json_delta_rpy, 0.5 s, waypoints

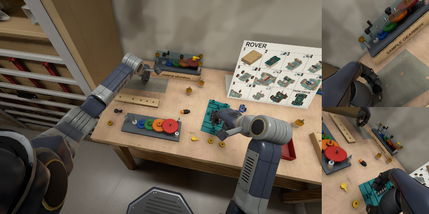R 423 -153 135, 0 0 -100, 91 42 0, 38, tips 15 21 124, 24 73 125, 6 74 125, -10 40 66, -21 39 59. L 672 224 78, 0 5 -100, -100 0 0, 13, tips 15 -32 124, 24 -59 125, 6 -61 126, -10 -43 56, -22 -42 51. Base. Head 12 55. Camera 105 16 685, 56 12 -82, 21 -98 0

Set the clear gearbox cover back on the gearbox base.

{"right": {"position": {"x": -0.1, "y": -0.1, "z": 0.0}, "rotation": {"roll": 0.0, "pitch": 0.0, "yaw": -0.1}, "grip": 0.40, "thumb": {"thumb_x": 0.2, "thumb_y": 0.3, "thumb_z": -0.1}, "index": {"index_x": 0.0, "index_y": 0.1, "index_z": 0.0}, "middle": {"middle_x": 0.0, "middle_y": 0.1, "middle_z": 0.0}, "ring": {"ring_x": 0.0, "ring_y": 0.0, "ring_z": 0.1}, "little": {"little_x": 0.1, "little_y": -0.2, "little_z": -0.7}}, "left": {"position": {"x": -32.5, "y": -13.9, "z": 37.6}, "rotation": {"roll": 2.1, "pitch": -0.4, "yaw": 0.0}, "grip": 0.00, "thumb": {"thumb_x": 1.1, "thumb_y": -18.6, "thumb_z": -6.5}, "index": {"index_x": -1.3, "index_y": 8.0, "index_z": -2.7}, "middle": {"middle_x": -0.5, "middle_y": 10.5, "middle_z": -4.6}, "ring": {"ring_x": -0.1, "ring_y": 0.4, "ring_z": 0.0}, "little": {"little_x": 0.6, "little_y": 0.8, "little_z": 0.0}}, "base": {"forward": 0.1, "left": 0.0, "turn_left": 0.0}, "head": {"pan": -0.1, "tilt": -0.1}}
